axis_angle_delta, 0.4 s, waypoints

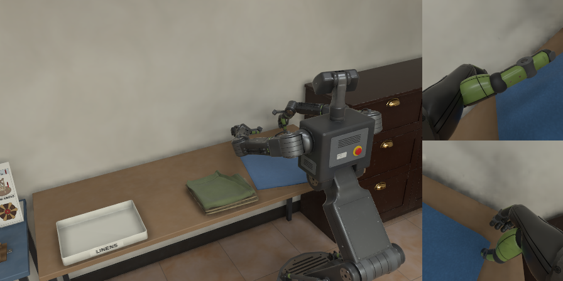R 720 -191 57, 5 -2 -100, 97 -24 5, 51, tips 15 14 125, 21 80 125, 4 80 125, -12 80 122, -27 82 109. L 745 102 55, 39 -11 -92, -88 24 -40, 41, tips 121 -21 50, 21 -76 125, 4 -79 125, -12 -76 122, -27 -78 109. Base. Camera -1207 1099 1166, 82 -34 -45, -41 -91 -6

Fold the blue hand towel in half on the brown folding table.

right position: -1.4 0.8 2.8; rotation: 0.05 0.12 0.99 1.5; gripper: 5.1; thumb: 0.0 0.0 0.0; index: 0.1 0.1 0.0; middle: -0.1 0.0 0.0; ring: 0.0 0.1 0.0
left position: -1.9 0.9 2.7; rotation: 0.30 0.95 0.13 3.5; gripper: 7.1; thumb: -5.1 2.5 6.2; index: 0.0 -0.9 0.0; middle: 0.0 -0.5 0.0; ring: 0.0 -0.9 0.0; little: 0.0 -0.9 0.0
base: 0.0 0.0 0.0
